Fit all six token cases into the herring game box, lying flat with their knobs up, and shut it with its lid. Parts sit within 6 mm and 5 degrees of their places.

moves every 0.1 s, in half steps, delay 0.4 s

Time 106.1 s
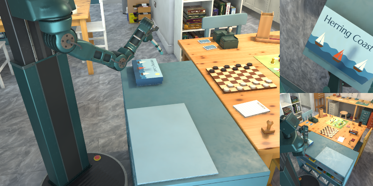C532 R503655629497596529511529405148t500392635i595555637m405555637e466638553

hold
hold
hold
hold
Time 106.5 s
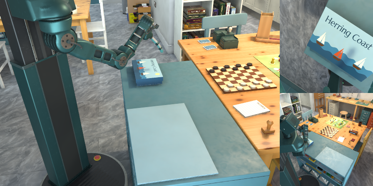C532 R503653629497596529510529405148t500392635i595555637m405555637e467636554

hold
hold
hold
hold
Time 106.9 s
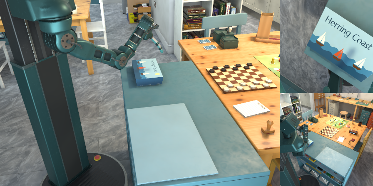C532 R503653629497596529511529405148t500392635i595555637m405555637e467636554

hold
hold
hold
hold
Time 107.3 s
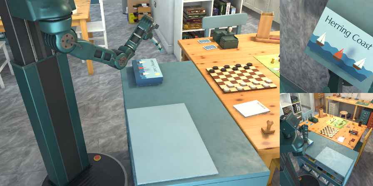C532 R503653629497596529511529405148t500392635i595555637m405555637e467636554

done
